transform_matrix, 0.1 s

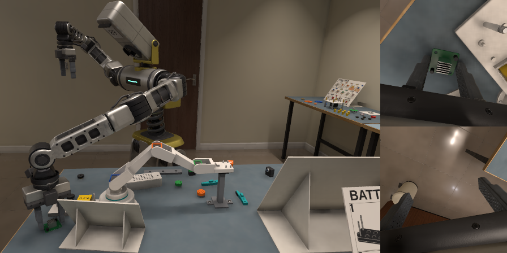R 292 -279 382, 0 0 -100, 0 100 0, 110. L 588 285 18, 0 1 -100, -100 5 0, 44. Base. Camera 767 1010 513, -69 -67 -28, -70 71 4
right matrix: -1.000 0.002 0.001 0.292 0.002 1.000 0.000 -0.279 -0.001 0.000 -1.000 0.382; gripper: 0.110
left matrix: -0.054 -0.999 0.000 0.588 -0.998 0.054 0.007 0.285 -0.007 0.001 -1.000 0.018; gripper: 0.044
base: 0.000 0.000 0.000

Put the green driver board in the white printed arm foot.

left matrix: -0.054 -0.999 -0.001 0.588 -0.999 0.054 0.007 0.285 -0.007 0.001 -1.000 0.018; gripper: 0.004
